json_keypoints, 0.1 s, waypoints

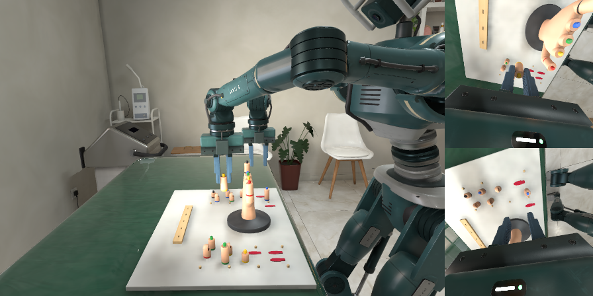R 402 -137 168, 0 1 -100, -100 -1 0, 35. L 514 91 194, 0 0 -100, -100 -3 0, 18. Base. Camera 478 810 452, 5 -97 -24, -100 -4 -4
{"right": {"points": [401.4, -138.2, 287.7, 429.4, -136.9, 167.8, 374.1, -137.4, 167.6]}, "left": {"points": [513.7, 91.2, 314.2, 494.6, 90.5, 194.3, 532.4, 91.8, 194.2]}, "base": [0.0, 0.0, 0.000]}

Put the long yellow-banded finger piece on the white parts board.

{"right": {"points": [431.5, -94.9, 331.6, 458.7, -94.0, 211.5, 403.3, -94.6, 211.8]}, "left": {"points": [556.6, 122.2, 283.4, 541.8, 121.2, 163.3, 572.0, 122.2, 163.4]}, "base": [-0.6, -0.3, 0.000]}
